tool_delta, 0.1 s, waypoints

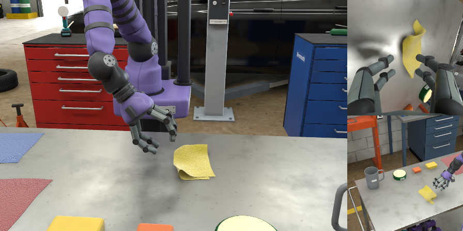R -29 393 823, 60 79 -9, 79 -61 -11, 46, tips 18 -31 147, 18 31 147, -18 31 147, -18 -31 147. Camera 1305, 0 36 93, 100 0 0

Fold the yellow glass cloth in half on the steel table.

R489529515532505494501t500500500i500501500m500501500r500499500
